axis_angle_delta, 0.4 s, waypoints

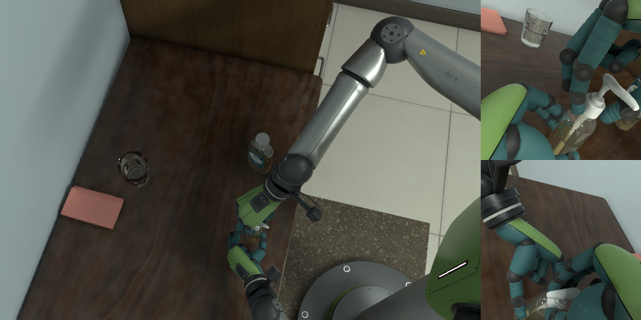R 486 67 116, -2 1 -100, 49 87 0, 17, tips 15 29 125, 24 59 126, 6 63 126, -10 40 66, -21 39 60. L 488 68 50, 7 -88 -47, -100 -8 0, 28, tips 16 -24 124, 24 -67 126, 7 -68 125, -10 -43 56, -22 -42 51. Camera 373 413 1338, 17 -36 -92, -88 -47 2

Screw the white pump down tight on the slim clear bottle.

right position: 0.3 -0.1 0.0; rotation: 0.00 -0.01 -1.00 38.6; gripper: 0.0; thumb: 0.3 2.6 -0.9; index: -0.3 -1.2 -0.5; middle: -0.1 -1.4 -0.6; ring: 0.0 0.0 -0.3; little: 0.0 0.0 -0.3
left position: 0.0 0.1 -0.2; rotation: -0.01 0.87 0.49 0.1; gripper: 1.4; thumb: 0.1 -3.6 -1.4; index: -0.3 1.8 -0.6; middle: -0.1 1.8 -0.6; ring: 0.0 0.0 0.0; little: 0.0 0.0 0.0
